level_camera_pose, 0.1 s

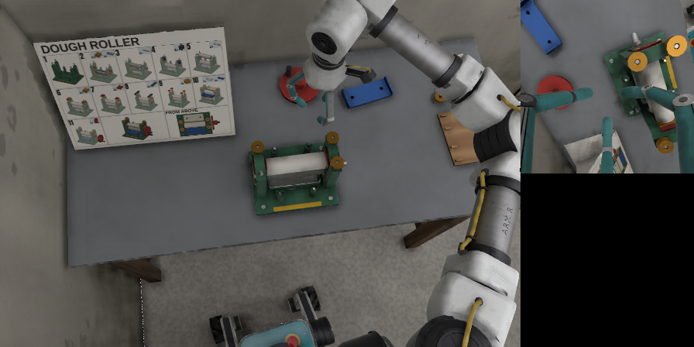R 121 964 475, 0 100 0, -70 0 -71, 44, tips 0 -29 200, 25 14 199, -24 14 200. Base. Camera 1179, 0 95 31, 100 0 0
R530741369500600500430500429044t500500500i500500500m500500500 B500500500

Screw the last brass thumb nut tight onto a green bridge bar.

Rm500501500 B516445499
